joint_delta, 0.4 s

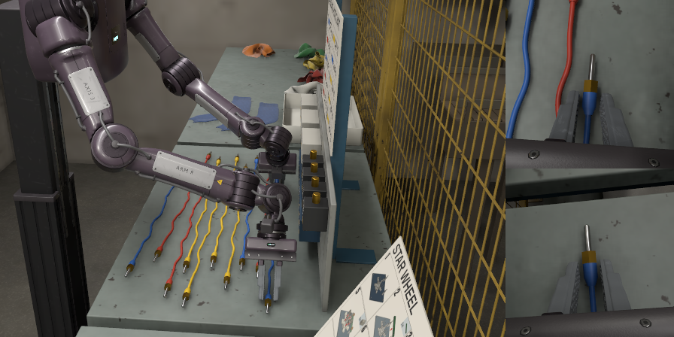R joints 24 23 -30 57 1 -81 108, 537 -402 16, -1 -55 -84, -100 2 0, 21. L joints 33 1 -49 44 20 -89 108, 545 173 16, 1 55 -84, 100 -1 0, 21. Torso joints 925. Base. Camera 546 -1401 771, -4 91 -42, 100 6 2

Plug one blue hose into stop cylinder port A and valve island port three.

R503497499490499505500479 L504495503486496504500479 B500500500
